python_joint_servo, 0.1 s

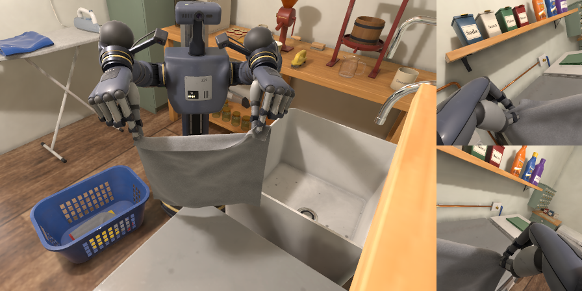R joints 118 14 -79 30 74 -62 36, 789 -184 1158, 42 24 -87, 90 -24 37, 0, tips 18 36 125, 17 51 126, 6 45 63, -10 43 56, -22 41 51. L joints 117 3 -77 31 62 -61 48, 789 70 1158, 48 -22 -85, -87 -24 -43, 0, tips 19 -36 125, 17 -52 126, 6 -45 63, -10 -43 56, -22 -42 51. Torso joints 463. Camera 1228 -97 1470, -77 14 -62, 15 99 4
right.servo_j([2.059, 0.240, -1.371, 0.521, 1.284, -1.090, 0.621])
right.gripper.move(0.000)
right.move_thumb(0.018, 0.036, 0.125)
right.move_index(0.017, 0.051, 0.126)
right.move_middle(0.006, 0.045, 0.063)
right.move_ring(-0.010, 0.043, 0.056)
right.move_little(-0.022, 0.041, 0.051)
left.servo_j([2.039, 0.057, -1.342, 0.535, 1.087, -1.070, 0.840])
left.gripper.move(0.000)
left.move_thumb(0.019, -0.036, 0.125)
left.move_index(0.017, -0.052, 0.126)
left.move_middle(0.006, -0.045, 0.063)
left.move_ring(-0.010, -0.043, 0.056)
left.move_little(-0.022, -0.042, 0.051)
torso.move(0.463)

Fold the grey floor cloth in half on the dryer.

right.servo_j([2.058, 0.241, -1.371, 0.521, 1.283, -1.089, 0.620])
right.move_thumb(0.018, 0.061, 0.116)
right.move_index(0.021, 0.027, 0.115)
right.move_little(-0.021, 0.041, 0.051)
left.servo_j([2.039, 0.058, -1.342, 0.536, 1.086, -1.070, 0.840])
left.move_thumb(0.018, -0.060, 0.115)
left.move_index(0.020, -0.030, 0.116)
left.move_ring(-0.011, -0.043, 0.056)
